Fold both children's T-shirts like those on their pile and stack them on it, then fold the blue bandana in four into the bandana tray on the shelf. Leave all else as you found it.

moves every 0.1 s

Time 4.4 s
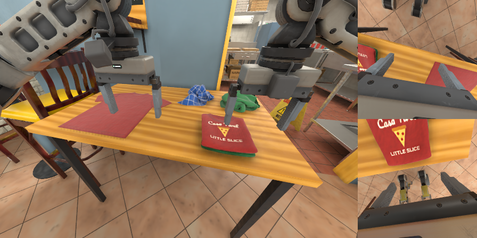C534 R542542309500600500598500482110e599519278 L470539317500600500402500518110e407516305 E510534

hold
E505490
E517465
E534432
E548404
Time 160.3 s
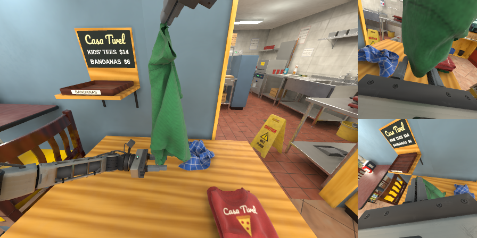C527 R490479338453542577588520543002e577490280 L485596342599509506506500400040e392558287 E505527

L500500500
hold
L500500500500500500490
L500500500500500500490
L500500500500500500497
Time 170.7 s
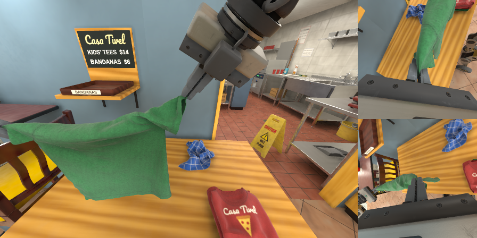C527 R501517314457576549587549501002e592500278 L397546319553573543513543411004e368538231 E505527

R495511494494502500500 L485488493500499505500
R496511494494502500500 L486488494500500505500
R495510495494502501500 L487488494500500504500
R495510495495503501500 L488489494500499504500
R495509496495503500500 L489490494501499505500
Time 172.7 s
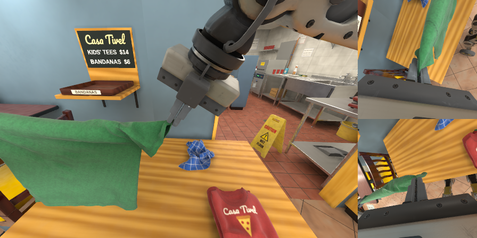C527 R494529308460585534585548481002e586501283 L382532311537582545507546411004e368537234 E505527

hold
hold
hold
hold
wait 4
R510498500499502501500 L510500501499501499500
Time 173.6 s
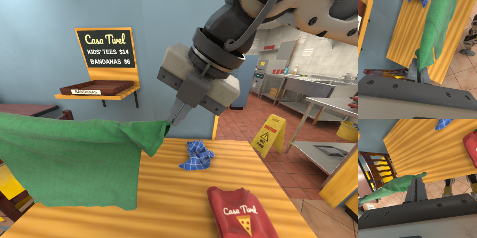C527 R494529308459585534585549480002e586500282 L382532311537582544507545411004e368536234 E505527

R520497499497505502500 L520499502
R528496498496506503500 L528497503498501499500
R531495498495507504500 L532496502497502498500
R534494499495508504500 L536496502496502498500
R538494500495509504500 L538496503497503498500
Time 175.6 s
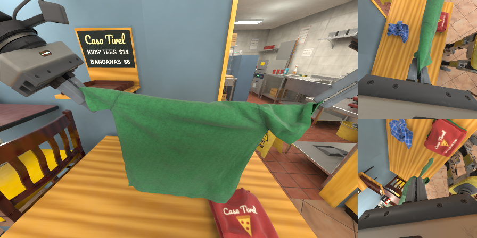C527 R562518304453583529544550426002e623520247 L451524316551584520497525403004e377522270 E505527

hold
E500501
E496516
E489541
E482564
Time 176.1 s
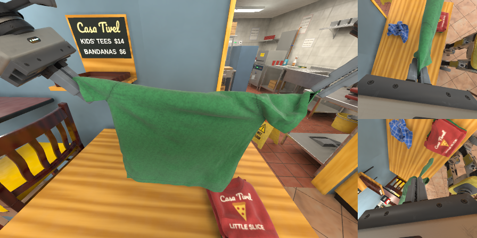C532 R560516306452584528546550427002e622518251 L449522315551584521500525403004e376520268 E504532

E480569
E485552
hold
hold
hold
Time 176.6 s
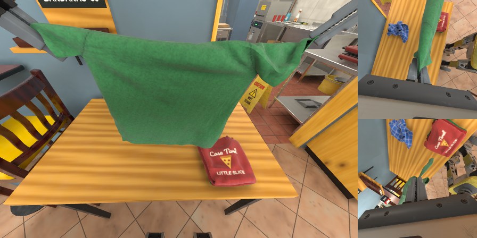C545 R555511312451584525550550430002e621513261 L444518314549584524506525403004e374516263 E500545

hold
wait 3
B500500502
B500500508
B500500515
L500500500 B500500522
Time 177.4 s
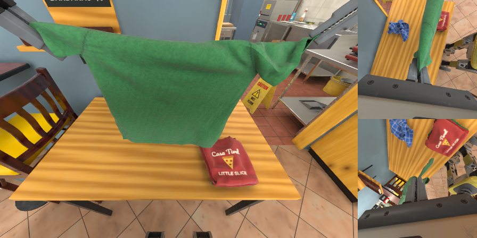C545 R555511312451584525550550430002e621513260 L444518314549584524506525403004e374516264 E500545

B500500529
B500500536
R499500500 B500500542
L499500500 B500500547
B500500553
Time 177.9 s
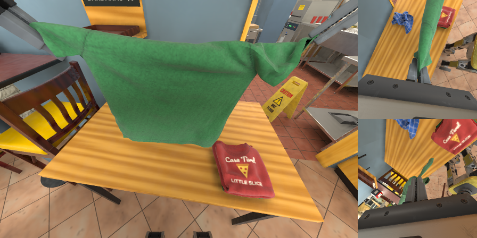C545 R555511312451584525550550430002e621513258 L444518314549584524506525403004e375516265 E500545

L499499499 B500500558
R500500500 B500500563
B500500567
B500500572
L500500500500499500500 B500500575
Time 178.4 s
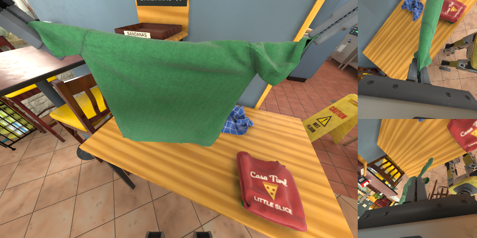C545 R555511312451584524550550430002e621513257 L444518314549584524506525403004e375516266 E500545

B500500578
R500500500 L499500500 B500500580
B500500583
B500500584
B500500585
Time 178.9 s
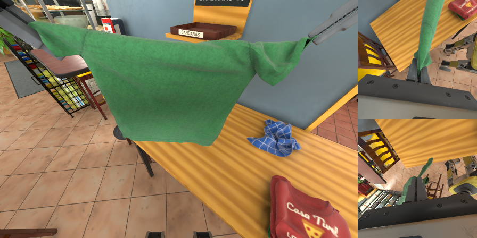C545 R555511312451584524550550430002e622513257 L444518314549583525507525403004e375516266 E500545

B500500585
B500500584
B500500583
B500500582
B500500580
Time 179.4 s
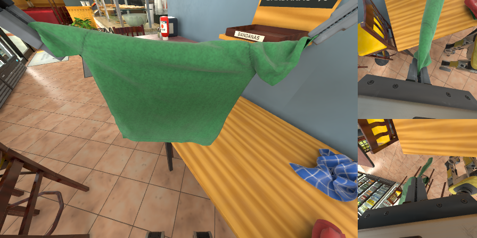C545 R555511312451584524550550430002e622513257 L444518314549583525507525403004e375516266 E500545

B500500578
B500500575
B500500571
B500500566
L501500500 B500500562
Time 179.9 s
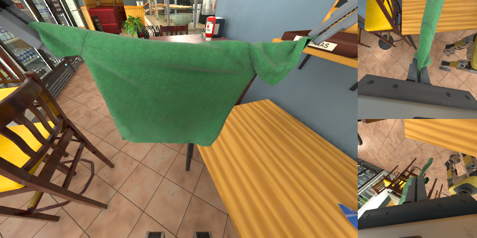C545 R555511312451584524550550430002e621513258 L444518314549583525507525403004e375516265 E500545

B500500557
B500500552
B500500546
B500500541
B500500534
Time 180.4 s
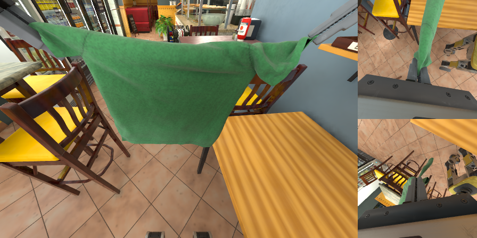C545 R555511312451584524550550430002e621513259 L444518314549583525507525403004e375516264 E500545

B500500528
B500500521
R501500499 L501500500 B500500514
L501500501500501500500 B500500507
B504500502
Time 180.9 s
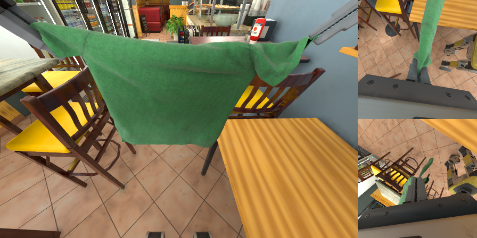C545 R555511312451584525550550430002e621513261 L444518314549583524506525403004e374516263 E500545

B513500499
B526500499
B538500500
B549500500
B557500500
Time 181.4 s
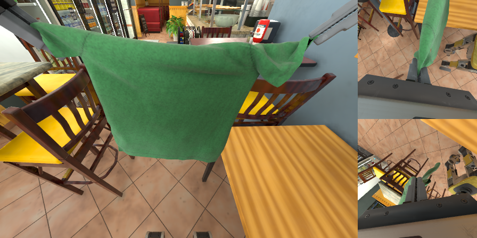C545 R555511312451583525550550430002e621513258 L444518314549583525506525403004e374516260 E500545

B562500500
B563500500
L500500500 B563500500
B559500500
B553500500
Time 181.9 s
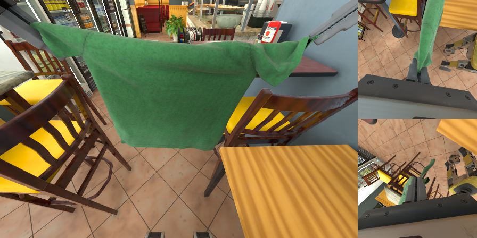C545 R555511312451584524550550430002e621513257 L444518314549584524506525403004e374516260 E500545

B544500500
B533500500
B521500500
hold
B501500496
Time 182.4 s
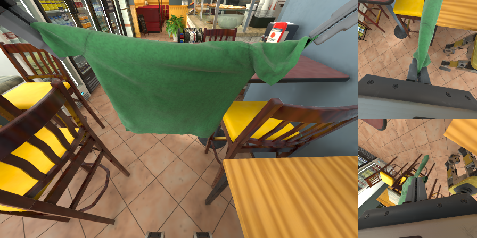C545 R555512312451584524550550430002e620513261 L444518314549584524506525403004e374516262 E500545

B499500490
B500500483
B500500477
R501500500 B500500470
B500500463
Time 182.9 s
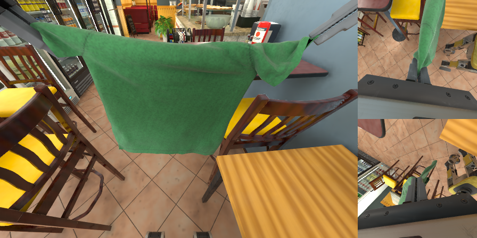C545 R555511312451584525550550430002e620513262 L444518314549584524506525403004e374516261 E500545

L501500500 B501500456
R501500500 B501500450
B500500445
B500500440
B500500435
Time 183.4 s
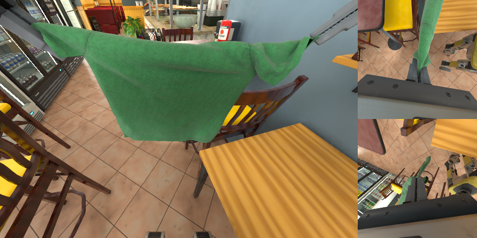C545 R556511312451584525550550430002e620513264 L444518314549584524506525403004e373516260 E500545

B500500431
B500500427
L501499500 B500500424
R501500500 B500500421
R501500500 B500500419
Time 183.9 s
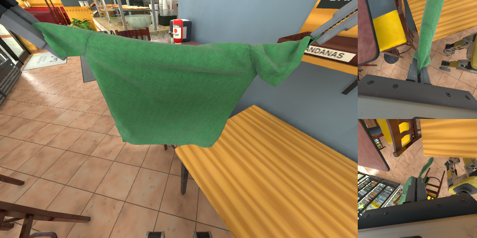C545 R556511312451584525550550430002e619513264 L444518315549584524506525403004e373516259 E500545

B500500417
B500500416
B500500415
B500500415
B500500416
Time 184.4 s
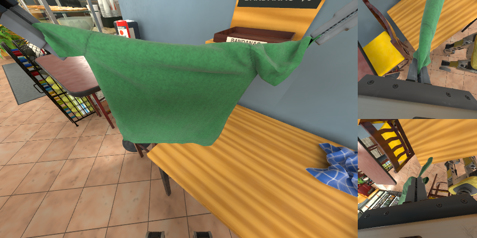C545 R556511312451583525550550430002e619514264 L444518315549584524506525403004e373516259 E500545

B500500418
B500500419
B500500422
B500500425
B500500428
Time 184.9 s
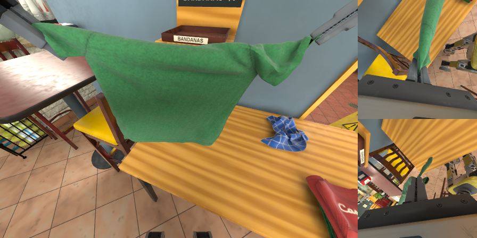C545 R556511312451583525550550430002e620514264 L444518315549584524506525403004e373516260 E500545

B500500432
B500500437
B500500442
R499500500 L499500499 B500500447
B500500453
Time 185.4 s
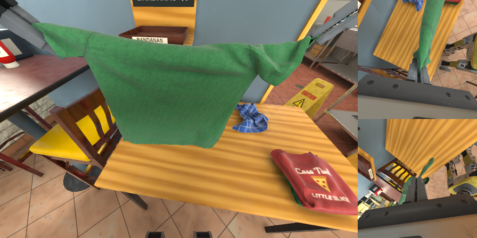C545 R556511312451583525550550430002e620513263 L444518314549584524506525403004e374516261 E500545

B500500459
B500500466
B500500472
L499500500 B500500479
B500500486
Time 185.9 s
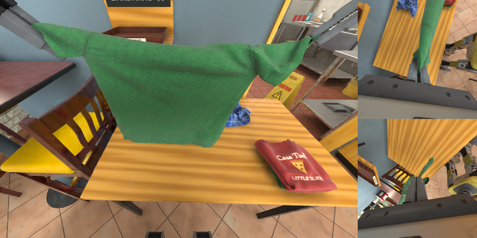C545 R556511312451583525550550430002e620513261 L444518314549584524506525403004e374516262 E500545

R499500501 B500500493
hold
hold
hold
hold
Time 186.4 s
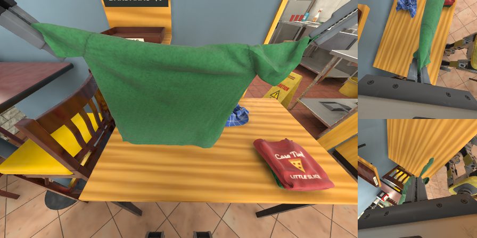C545 R555511312451584525550550430002e621513261 L444518314549584524506525403004e374516263 E500545

hold
hold
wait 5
R499503493498499500500 L499502494498501501500
R498505487496499500500 L497505487496501501500
R497507483494498499500 L496506483495501501500
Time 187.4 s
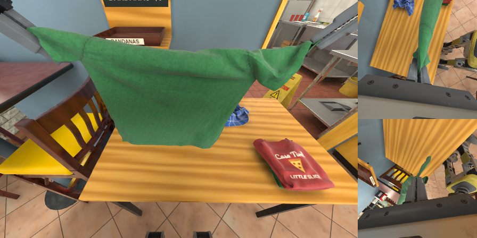C545 R555513309451584521551547428002e621514260 L443519311549585521505521402004e374516262 E500545

R497509482493498499500 L496507481494501501500
R497511480492497499500 L497508480493502502500
R497512479492497500500 L497509478492502502500
R497513478491497499500 L497511477492502502500
R497513478491497499500 L496512476492502502500
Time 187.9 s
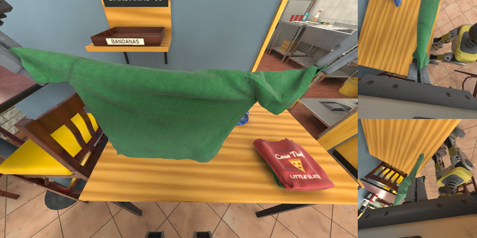C545 R553519297451587505556535425002e622516258 L442525299546588508501508400004e372518258 E500545

R497515477490497499500 L496513474491502503500
R498516476490496499500 L497513473490502503500
R499516476490496499500 L498514474490502502500
R500517477489496499500 L498515475490502502500
R500518477489497500500 L499517474490503501500
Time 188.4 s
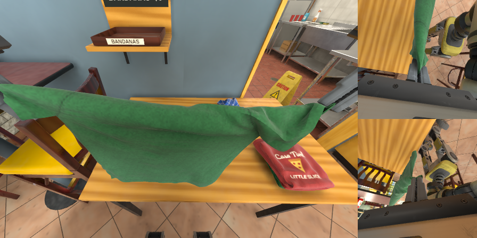C545 R552528285453587485561520424002e624519254 L440532285542590490497490400004e370521253 E500545

R500519476489497500500 L500519472489503501500
R500520475490498500500 L500519471489502501500
R499521475490498500500 L499519471489502500500
R499521476489497501500 L499519473489503500500
R499521479489497501500 L498520476489503500500
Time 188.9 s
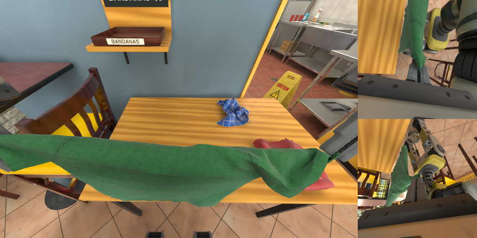C545 R552539272453582466565506424002e626524247 L440543270540586470493471405004e368525244 E500545

R500521484490497500500 L499521481489503500500
R501521488491498500500 L499521486490502500500
R501521493493498500500 L500521493493501501500
R501521496496499500500 L500522497496501501500
R501522499 L500522499498501500500
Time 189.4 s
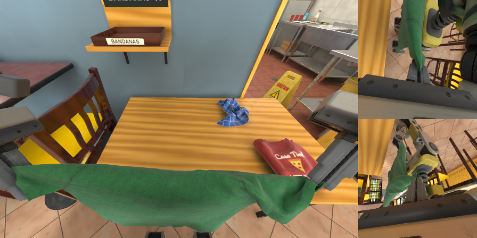C545 R552551267454577455567497426002e627527243 L440555264539582457490458410004e367527240 E500545

R500521501 L499521500
R500519501 L499519500
R500518501 L500518500
R500517500 L500516500
R500514499 L500514500
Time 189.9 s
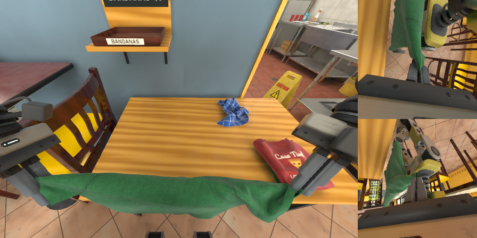C545 R552561267454577455567497426002e627528241 L440565264539581457490457410004e367529238 E500545

R500508499 L500508501
hold
L500500500
hold
hold
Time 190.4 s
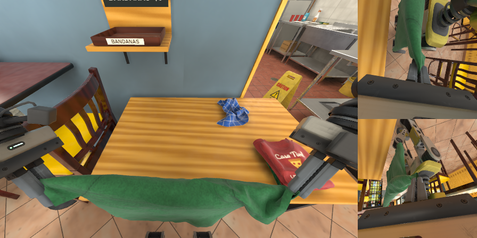C545 R552562267454577455567497426002e627529240 L440566265539582457490458410004e367529237 E500545

hold
hold
hold
hold
hold
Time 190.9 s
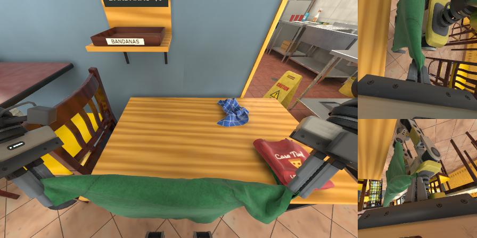C545 R552562267454577455567497426002e627529240 L440566265539582457490458410004e367529237 E500545

hold
hold
hold
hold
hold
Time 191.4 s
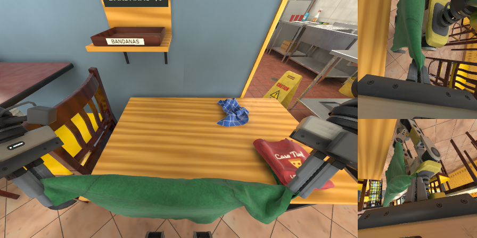C545 R552562267454577455567497426002e627529240 L440566265539582457490458410004e367529237 E500545

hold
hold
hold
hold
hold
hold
